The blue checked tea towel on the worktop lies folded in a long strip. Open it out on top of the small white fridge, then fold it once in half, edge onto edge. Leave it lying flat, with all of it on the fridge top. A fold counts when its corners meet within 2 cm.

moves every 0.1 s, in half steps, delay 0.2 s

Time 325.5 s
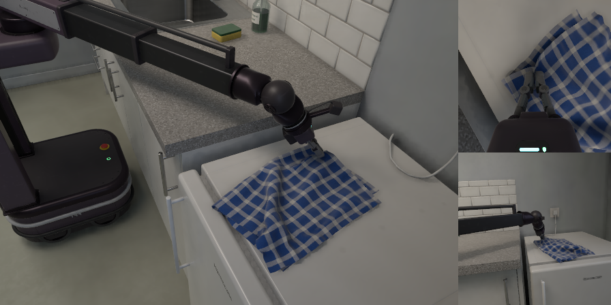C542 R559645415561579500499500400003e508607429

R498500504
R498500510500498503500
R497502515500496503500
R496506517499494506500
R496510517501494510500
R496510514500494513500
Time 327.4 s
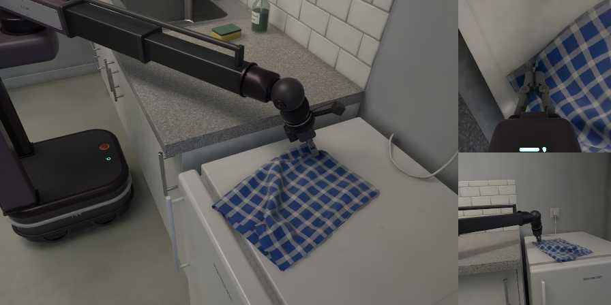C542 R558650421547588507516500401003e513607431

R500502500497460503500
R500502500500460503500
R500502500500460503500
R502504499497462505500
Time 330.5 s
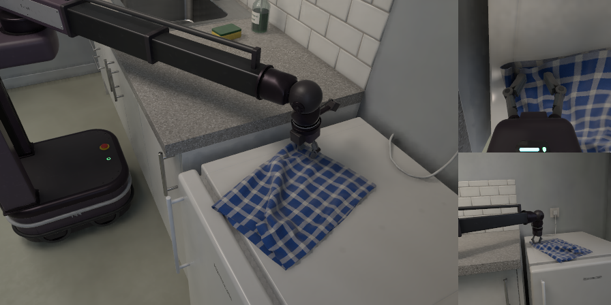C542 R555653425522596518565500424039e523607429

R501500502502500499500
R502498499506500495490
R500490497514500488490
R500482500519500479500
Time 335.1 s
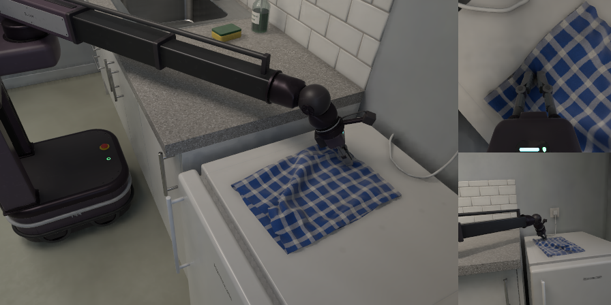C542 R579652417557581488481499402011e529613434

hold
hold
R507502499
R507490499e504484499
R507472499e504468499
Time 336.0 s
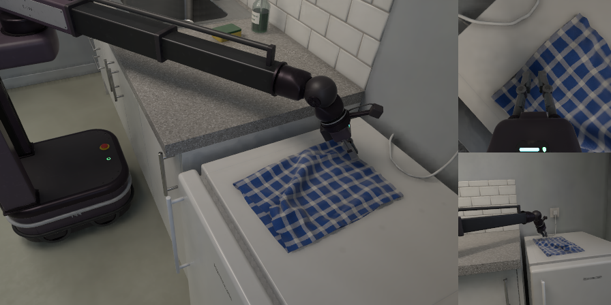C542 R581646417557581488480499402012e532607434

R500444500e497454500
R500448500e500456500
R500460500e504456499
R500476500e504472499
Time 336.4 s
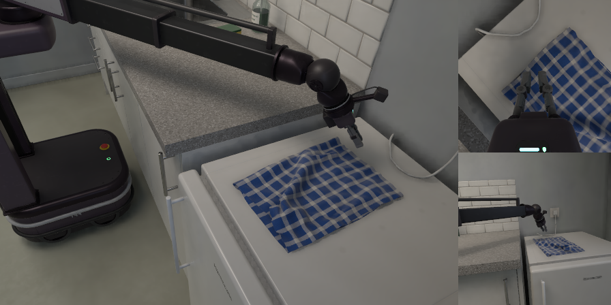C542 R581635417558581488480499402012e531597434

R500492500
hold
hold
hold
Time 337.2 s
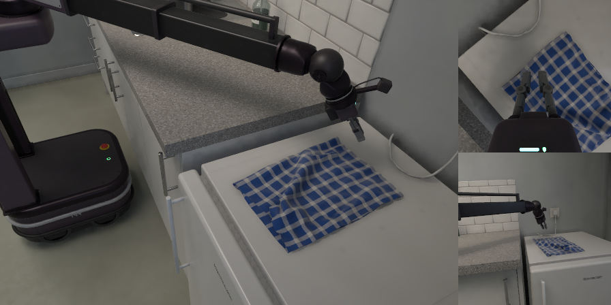C542 R580632416555582487487493401015e531591434

R466512484447430539500
R465510483451428541500
R462510479453426544500
R461508481457424546500
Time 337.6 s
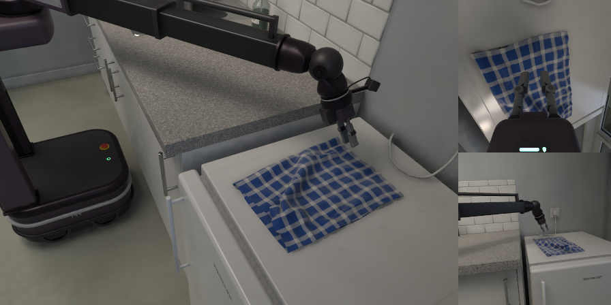C542 R574634413542588477536461415019e531591436

R461506481460422546500
R459504479466420547500
R458502478470420546500
R457500476473418546500
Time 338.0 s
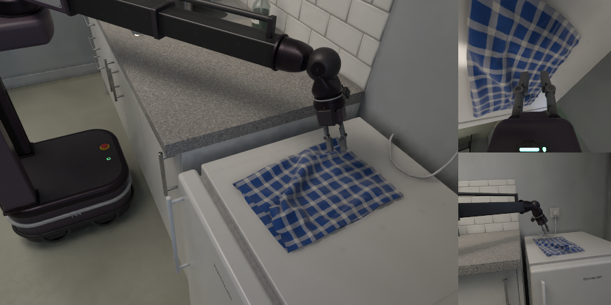C542 R565636409527591469585462464019e530591436

R454502476477416548500
R453502474481416549500
R453502474484416547500
R453500474487418547500
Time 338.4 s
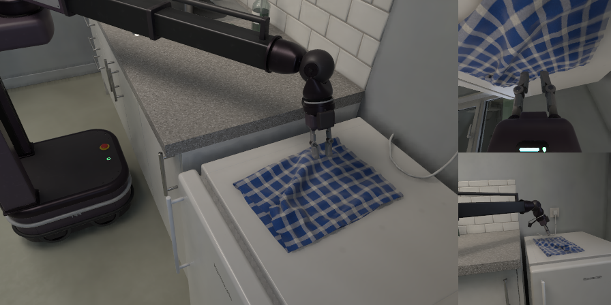C542 R556636403516592465596493527019e526591433

R453500474490418545500
R451500473493418545500
R453500474494418546500
R457500476497420547500
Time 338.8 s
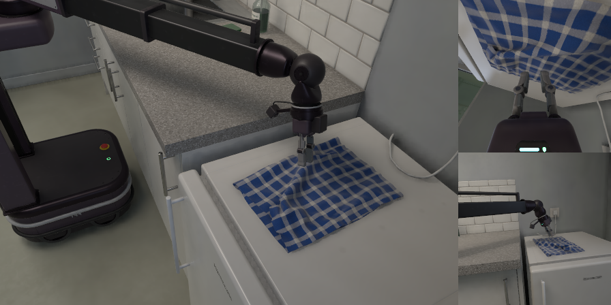C542 R545637398508593463560525576019e521591429

R460500476499420545500
R461500478501418546500
R461500481503418547500
R465498483504418546500
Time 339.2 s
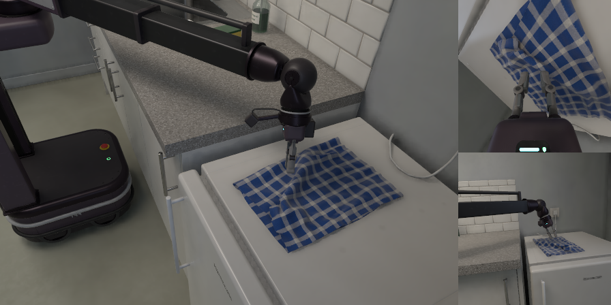C542 R536637392499593463496537593019e516591424

R467498483507418546500
R466498481510420546500
R470498483509426542500
R479498487510440534500
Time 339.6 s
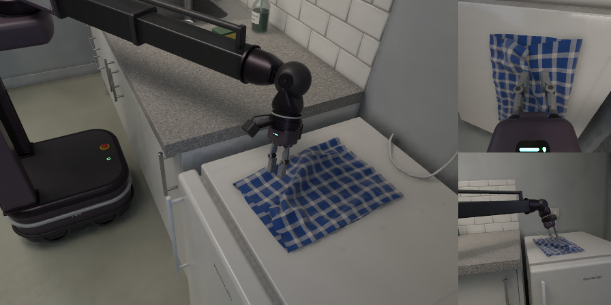C542 R528636389489592463433521572019e513591421

R486498493506462523500
R495498497503482510500
hold
hold
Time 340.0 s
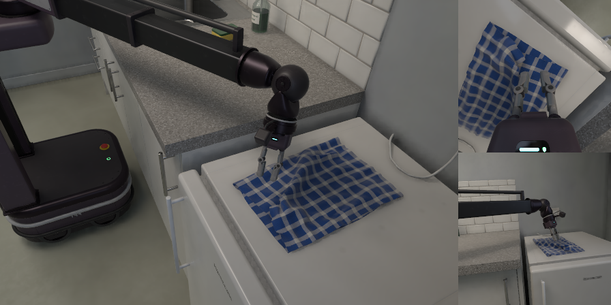C542 R524636386483591463409500542019e511591418

R500500500
R500508500e500508500
R500524500e500524500
R500540500e500538500
R500552500e499544498
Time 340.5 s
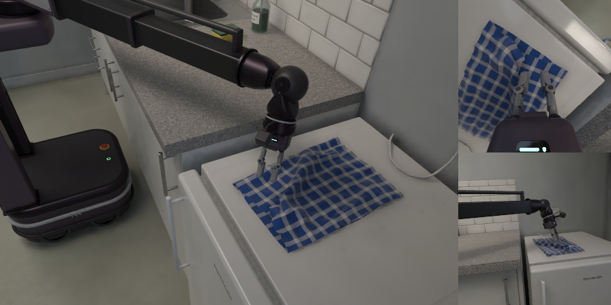C542 R524637386484592463409500541019e511592418

R500554500e500546497
R500550500e500546500
R501540502e503542503
R501522502e503524503
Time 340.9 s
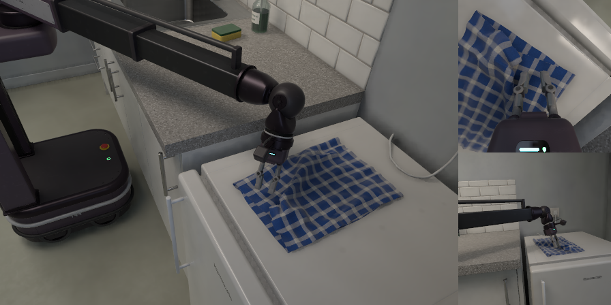C542 R524647386484592464409500541019e511601418

hold
hold
R494498502
R491500505500498500500
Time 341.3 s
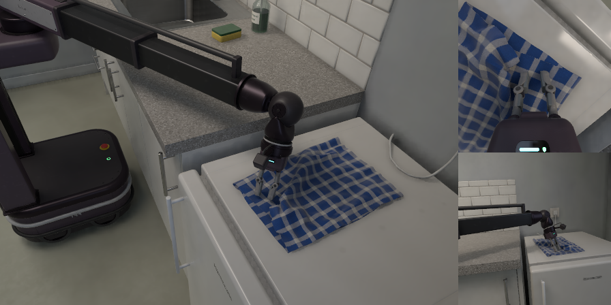C542 R524651386484591463409500541019e511607418

R486500509501496502500
R485500510501494502500
R486502509504496499500
R491504505507498496500
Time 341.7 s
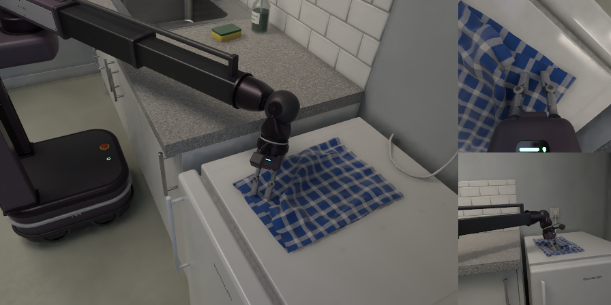C542 R522651387484592463408500540019e509606419

R496506501507500496500
R500504500506500498500
R500502500
hold
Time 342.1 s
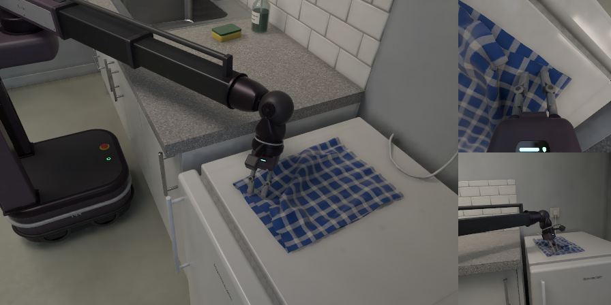C542 R520652388486593467408500538019e506606419

hold
hold
R500500500502500499500
R500502500
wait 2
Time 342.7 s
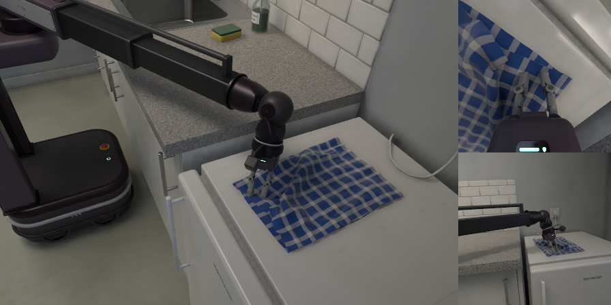C542 R520652388487594468408500538019e506606418

R500500500500500500491
R500500500500500500491
R500500500500500500491
R500500500500500500493
R500500500500500500495
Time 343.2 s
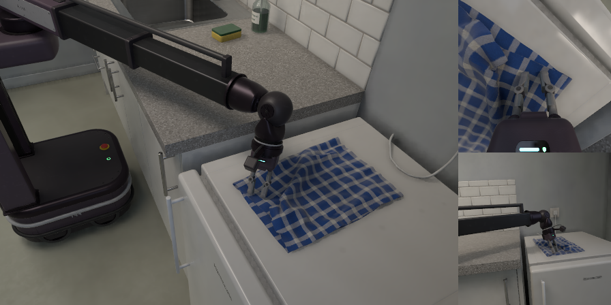C542 R520652388487594468408500538014e506606418

hold
hold
hold
hold
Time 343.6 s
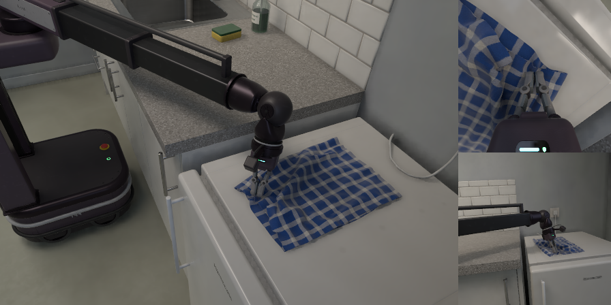C542 R520652388487594468408500538002e506606418

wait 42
R500498500496502501500
R501494502493502504500
R500490503485502507500
R499486506481504508500
R498482507479506509500
R496482508481508508500
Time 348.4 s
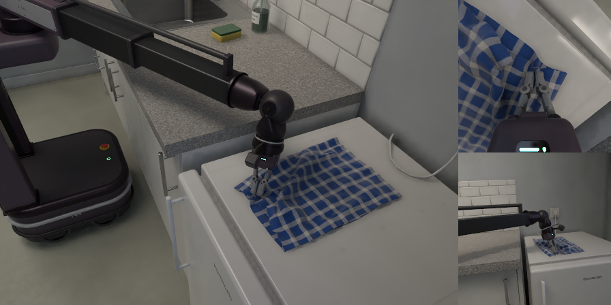C542 R520651388484592463408500539002e507606420

R496484508485506507500
R498488507489506506500
R500494503493504504500
hold
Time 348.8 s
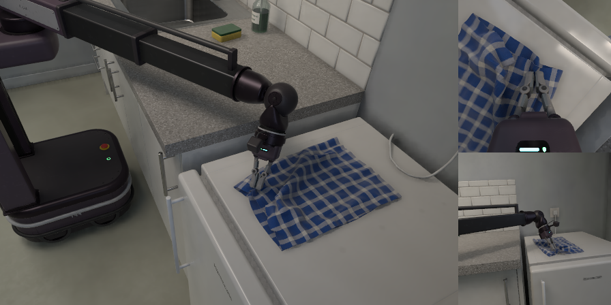C542 R519648390477585452410500544002e509606427

hold
R500498500
hold
hold
R498502501504502499500
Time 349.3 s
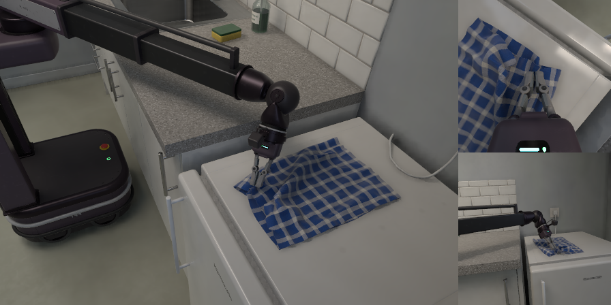C542 R519647390475583450411501545002e510607428

R498506501507504496500
R498510501509504495500
R497512503513506494500
R497512503515508493500
R498512501515508493500
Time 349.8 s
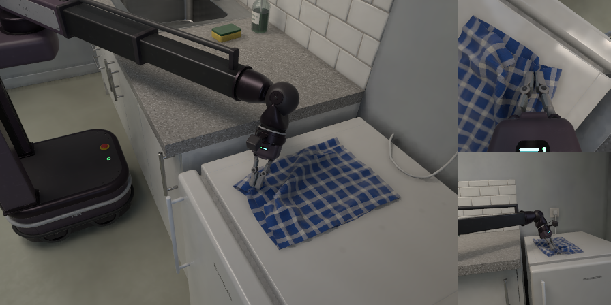C542 R519648391476586454412500547002e510607426

R499514498515506493500
R499512498514506491500
R499510498512504493500
R498506501509502495500
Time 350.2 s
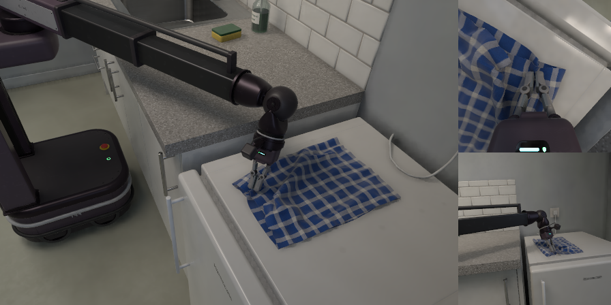C542 R519651391478591465414499551002e508606422

R500502500505502496500
R500500500
R497500503
R494500505500500500508
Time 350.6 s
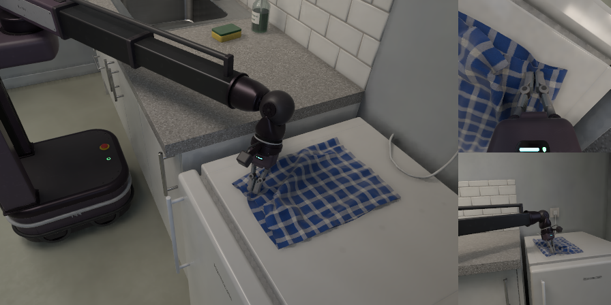C542 R518652391482594471416500554002e507606419

R493500504
R493502504502500499516
R491502505
R491502505503500500524
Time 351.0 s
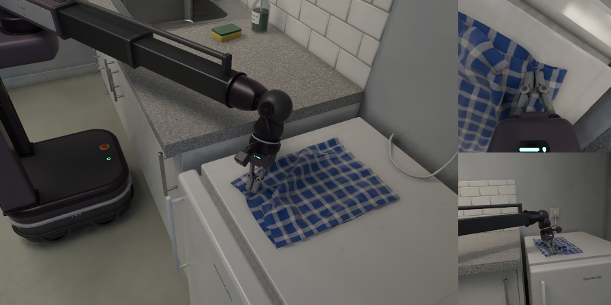C542 R517652391482594471416500554002e506606419

hold
hold
hold
hold
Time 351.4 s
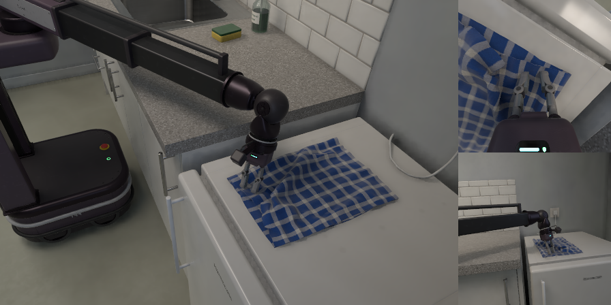C542 R516652392482595473416500554023e504606420

R501496502493500504500
R501492502486500509500
R503484503479500515500
R504474502473498517500
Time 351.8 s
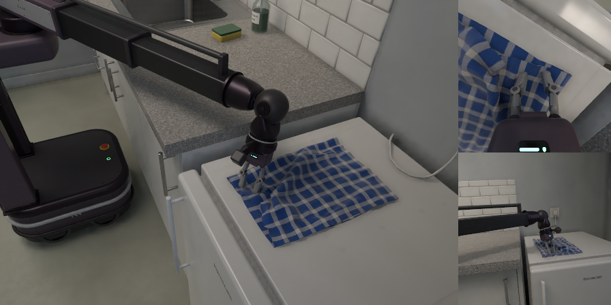C542 R516652392481594471416500554026e504606420

R514468504468498518500
R524466504468496518508
R539470504474494516500
R548476502481494511500
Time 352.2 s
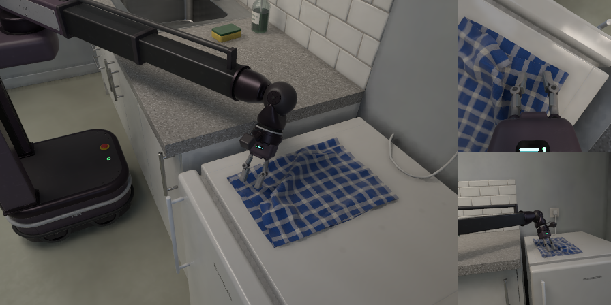C542 R517648393471584455415500553026e510606428

R554482502487494506500
R551488502493494504500
R544492500497496503500
R534496500498498501500
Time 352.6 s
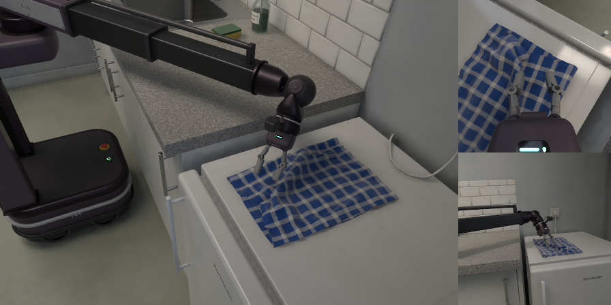C542 R527643394467574441413500549034e521607435

hold
R503500500
hold
hold
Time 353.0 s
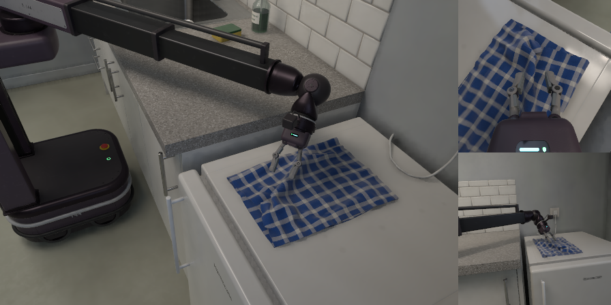C542 R534642394467572439412500548034e528606435

hold
R500506500e500508500
R500516500e500518500
R500520500e500520500
Re500512500
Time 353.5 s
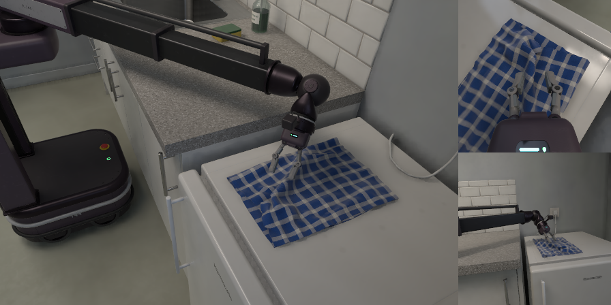C542 R534643394467572439412500548034e528607435

R500502500
hold
hold
R504506499504502499497
